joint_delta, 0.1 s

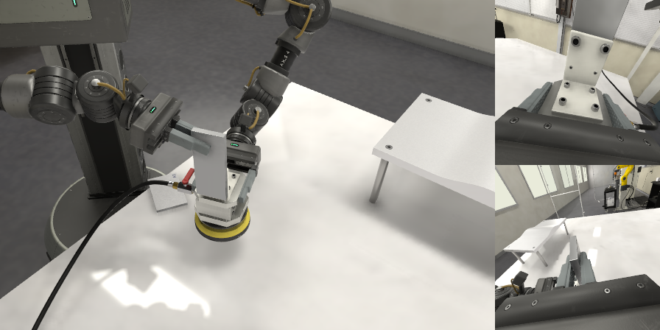R joints 68 -14 -80 73 -14 -26 -111, 546 348 338, 41 87 -27, 91 -42 1, 12. L joints 43 73 -101 112 44 -6 -120, 517 369 187, 89 -41 -17, -42 -91 0, 92. Torso joints 675. Camera 1144 347 831, -73 9 -67, 12 99 1

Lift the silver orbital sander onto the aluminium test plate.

R493510499525511488500488 L500506499515497498494490
